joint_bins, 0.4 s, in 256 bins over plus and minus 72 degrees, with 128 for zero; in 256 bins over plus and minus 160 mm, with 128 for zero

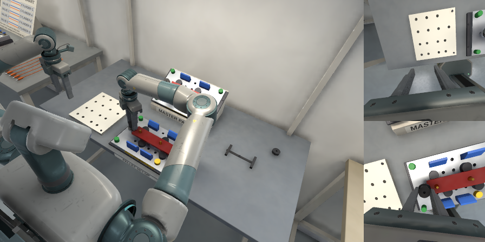R joints 102 -6 -94 88 -78 85 -64, 499 180 84, 0 0 -100, -38 -93 0, 38. L joints 104 84 -76 121 106 -113 40, 399 493 185, 0 0 -100, 0 -100 0, 66. Torso joints 624. Base. Camera -45 -347 867, 64 31 -71, 52 -85 9

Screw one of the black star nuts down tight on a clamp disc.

133 128 122 128 134 121 207 57 128 128 128 128 128 128 128 131 129 128 128 128
